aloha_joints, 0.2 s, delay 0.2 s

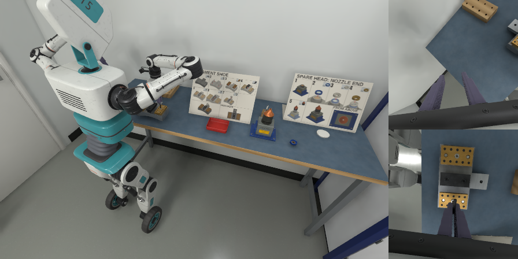R joints 110 35 -104 118 103 -80 -16, 373 -114 125, 1 0 -100, 99 11 1, 5. L joints 100 78 -60 129 98 -104 21, 385 330 286, 42 0 -91, -45 -87 -21, 44. Torso joints 378. Base. Camera -410 -799 779, 65 36 -67, 48 -88 0
[1.754, 1.369, -1.046, 2.245, 1.707, -1.816, 0.361, 0.34, 1.923, 0.609, -1.818, 2.062, 1.803, -1.402, -0.279, 0.04, 0.378, 0.000, 0.000, 0.000]

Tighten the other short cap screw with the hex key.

[1.753, 1.370, -1.046, 2.246, 1.707, -1.816, 0.361, 0.34, 1.910, 0.616, -1.812, 2.061, 1.796, -1.402, -0.299, 0.00, 0.378, 0.000, 0.000, 0.000]
